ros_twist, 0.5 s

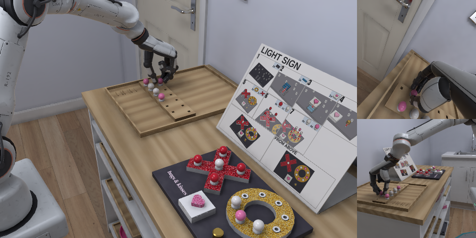R 725 254 48, 0 0 -100, 99 -17 0, 14, tips 21 47 176, 34 82 178, 9 83 177, -14 57 92, -30 55 83. Base. Camera 51 -742 639, 51 67 -54, 79 -61 0

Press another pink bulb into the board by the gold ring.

twist: {linear: {x: 0.000, y: 0.000, z: 0.012}, angular: {x: 0.00, y: 0.00, z: 0.00}}
gripper: {position: 0.000}
thumb: {thumb_x: 0.002, thumb_y: 0.007, thumb_z: -0.001}
index: {index_x: -0.002, index_y: -0.008, index_z: -0.003}
middle: {middle_x: 0.000, middle_y: -0.006, middle_z: -0.002}
ring: {ring_x: 0.000, ring_y: 0.002, ring_z: -0.011}
little: {little_x: -0.001, little_y: 0.004, little_z: -0.009}
cmd_vel: {linear: {x: 0.000, y: 0.000}, angular: {z: 0.000}}
